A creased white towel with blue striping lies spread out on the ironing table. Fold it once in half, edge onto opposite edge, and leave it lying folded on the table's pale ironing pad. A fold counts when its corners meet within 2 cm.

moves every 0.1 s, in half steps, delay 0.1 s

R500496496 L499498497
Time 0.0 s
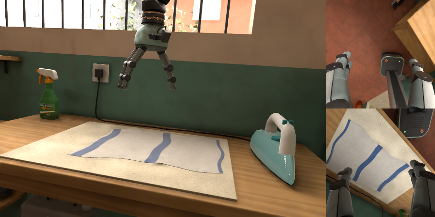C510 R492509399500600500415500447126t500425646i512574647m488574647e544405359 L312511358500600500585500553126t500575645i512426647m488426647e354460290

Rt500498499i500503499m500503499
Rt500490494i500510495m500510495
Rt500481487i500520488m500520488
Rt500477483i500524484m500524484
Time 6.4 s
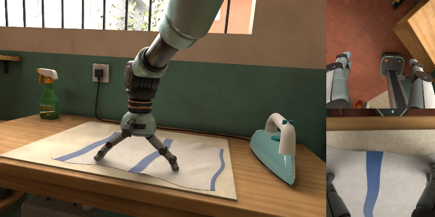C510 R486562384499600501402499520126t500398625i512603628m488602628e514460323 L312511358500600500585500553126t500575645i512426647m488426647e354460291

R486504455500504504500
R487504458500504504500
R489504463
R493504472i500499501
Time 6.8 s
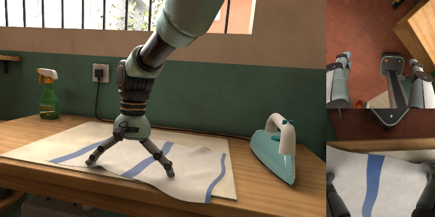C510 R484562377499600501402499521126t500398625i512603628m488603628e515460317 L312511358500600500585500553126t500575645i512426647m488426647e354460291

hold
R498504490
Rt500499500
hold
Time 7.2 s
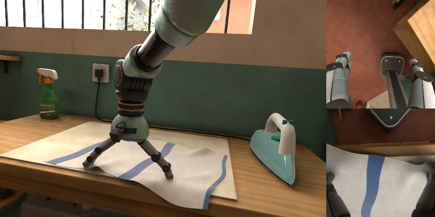C510 R483562376499600501402498521126t500398625i512602629m488603628e515460316 L312511358500600500585500553126t500575645i512426647m488426647e354460291

hold
Rt500501501i500499500
R503504495499504502500
Ri500499500
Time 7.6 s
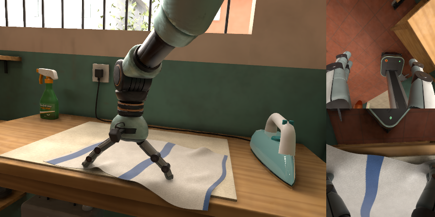C510 R483562376498600500402498522126t500397625i512602629m488603628e515460317 L312511358500600500585500553126t500575645i512426647m488426647e354460291

R502504492500500500500t500502501
R501504489501496498500
R499504484498494499500
R497506479498490499500t500502501i500501499
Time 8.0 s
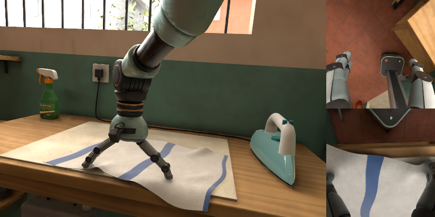C510 R483562375499600500402499520126t500398625i512601629m488603628e514460316 L312511358500600500585500553126t500575645i512426647m488426647e354460291

R496506476500486500500
R496504476500486500500
R496504476498488499500t500501501i500501499
R496506480500490500500
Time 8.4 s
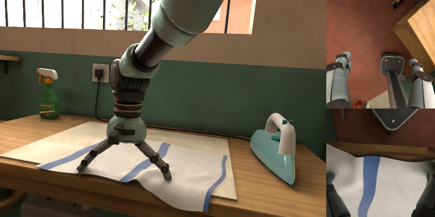C510 R482562371499600500401499510126t500398626i512601629m488603628e514460313 L312511358500600500585500553126t500575645i512426647m488426647e354460291

R498504486500494500500
R499496488
R500488491
R502476496i500501499
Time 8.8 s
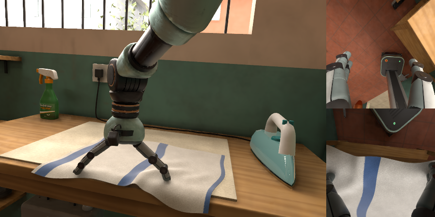C510 R481561370499600500400499507126t500399626i512601629m488603628e515459311 L312511358500600500585500553126t500575645i512426647m488426647e354460291

R498466499501506503500t500505505i500494504m500494504
R487456498504532515500t500512510i500487508m500486508
R472448498506560525500t500512510i500487508m500487508
R454450498506570529500t500512509i500488507m500488508
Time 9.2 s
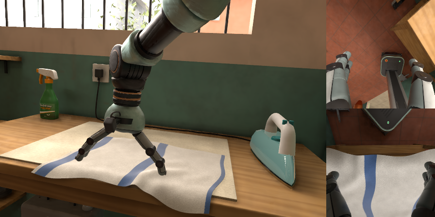C510 R478552370490599504405489530126t500408634i512591636m488592635e522454310 L312511358500600500585500553126t500575645i512426647m488426647e354460291

R438456499507574530500t500511508i500488508m500488508
R428468501507576530500t500511508i500489508m500488508
R428480498507574530500t500511507i500490507m500488508
R432490498507574530500t500511504i500488504m500489505
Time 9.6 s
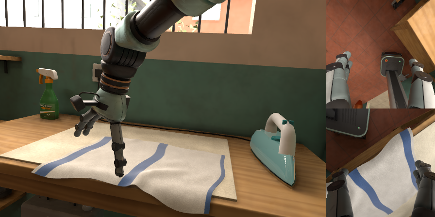C510 R463545371474595520440468574126t500421644i512579644m488579644e520454302 L312511358500600500585500553126t500575645i512426647m488426647e354460291

R438498499507576530500t500511502i500486503m500488503
R441504498507576532500i500488501m500487501
R442508496507574530500t500503500i500488500m500488500
R441514498508572529500t500502500i500489500m500489500
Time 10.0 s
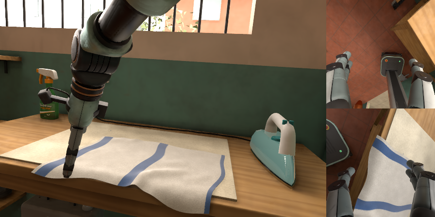C510 R450546371470586541498457590114t500431646i512563647m488563647e505457289 L312511358500600500585500553126t500575645i512426647m488426647e354460291

R447514499507562526500t500507500i500489500m500489500
R470508499504536515500t500509500i500489500m500489500
R490502497t500510500i500489500m500489500
Rt500509500i500496500m500496500
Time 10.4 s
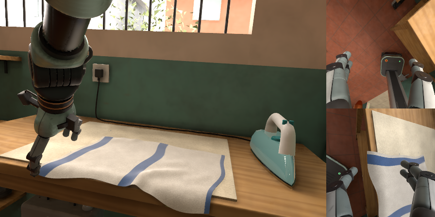C510 R442548371474582552529455585092t500440646i512550647m488550647e493459283 L312511358500600500585500553126t500575645i512426647m488426647e354460291

Rt500509500i500496500m500496500
Rt500509500m500497500
Rt500502500i500499500m500499500
Rt500508500i500491499m500491499
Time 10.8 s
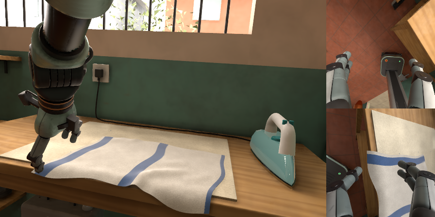C510 R443548371474582552529455585080t500449646i512546647m488546647e493459283 L312511358500600500585500553126t500575645i512426647m488426647e354460291

Rt500502500i500499500m500499500
R500500500i500499500m500499500
R497514505t500501499i500503500m500503500
R492532512i500502500
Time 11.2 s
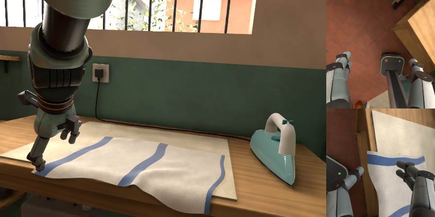C510 R442549372474582552529455585075t500452646i512544647m488544647e493459284 L312511358500600500585500553126t500575645i512426647m488426647e354460291

R492544512
R498550508
R504540511
R506528519
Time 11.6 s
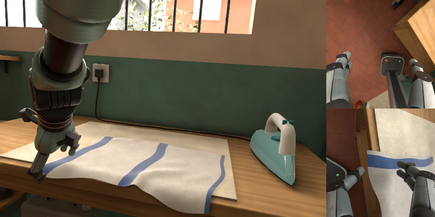C510 R441559375474582552529455585074t500454645i512545647m488545647e490463291 L312511358500600500585500553126t500575645i512426647m488426647e354460291

R507512523
R507498523
R505482518
R503472508
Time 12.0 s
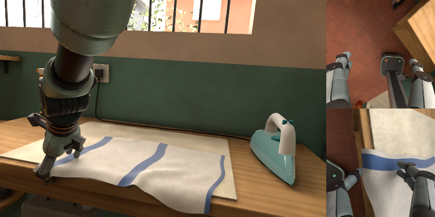C510 R442560380474582552529456585074t500454645i512545647m488545647e491464295 L312511358500600500585500553126t500575645i512426647m488426647e354460291

R503468504
R502468505
R504472511
R506478516t500503501i500498500m500497500
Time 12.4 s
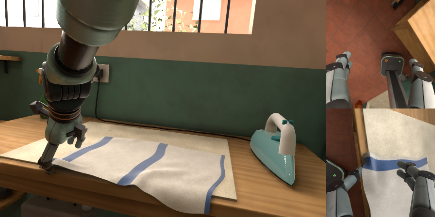C510 R443553381474582552529455585075t500453645i512545647m488545647e494463294 L312511358500600500585500553126t500575645i512426647m488426647e354460291

Rm500498500
R499498497t500506500i500495500m500496500
R498502490i500495500m500495500
R499504488t500506500i500493500m500493500
